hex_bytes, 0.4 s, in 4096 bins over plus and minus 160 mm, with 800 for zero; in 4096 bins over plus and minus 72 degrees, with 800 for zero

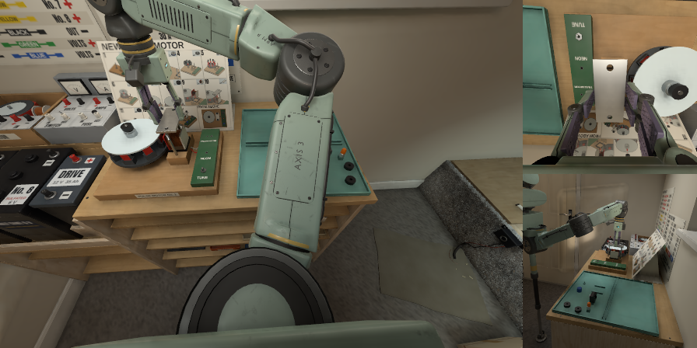R -253 292 439, 0 100 -1, -100 0 -9, 49. Base. Head -3 52. Camera 468, 0 78 62, 100 0 0

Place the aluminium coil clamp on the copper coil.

7FD83D82A8017FF81DAFA800800800800800
